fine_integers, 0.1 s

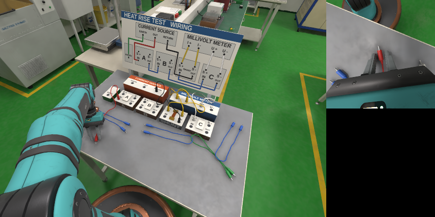R 372 222 815, -40 -17 -90, -40 92 0, 25. Camera 67 -167 1484, 64 13 -76, 21 -98 2
37227,22175,81517,5463,-26449,1243,2527

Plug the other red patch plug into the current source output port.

37236,22152,81487,5462,-26455,1252,0
